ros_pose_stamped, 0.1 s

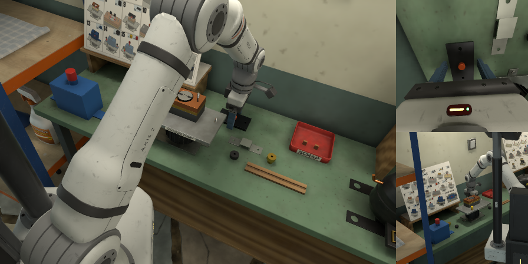R 423 469 15, 0 0 -100, -49 -87 0, 72. Base. Camera 206 -188 648, 11 68 -72, 99 -8 8
pose: {position: {x: 0.4226, y: 0.4693, z: 0.0145}, orientation: {x: -0.968, y: 0.252, z: 0.001, w: 0.000}}
gripper: {position: 0.0725}
base: {forward: 0.0000, left: 0.0000, turn_left: 0.000}

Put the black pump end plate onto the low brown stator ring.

pose: {position: {x: 0.4230, y: 0.4696, z: 0.0148}, orientation: {x: -0.968, y: 0.251, z: 0.001, w: 0.000}}
gripper: {position: 0.0475}
base: {forward: 0.0001, left: 0.0001, turn_left: 0.000}
